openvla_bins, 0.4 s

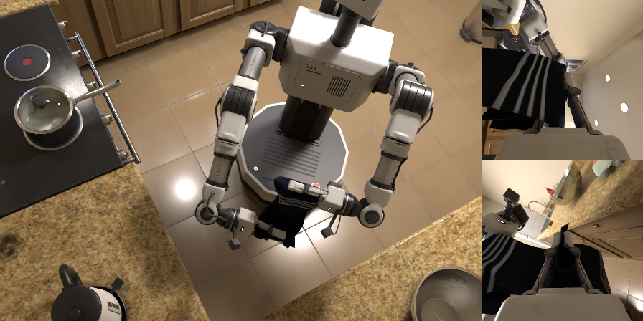R 111 218 1318, 94 34 2, -29 80 52, 2. L 141 71 1248, -95 -32 1, 11 -36 -92, 2. Camera 2317, 8 -42 -91

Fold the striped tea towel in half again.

127 140 174 243 169 130 0 132 110 99 135 134 125 4
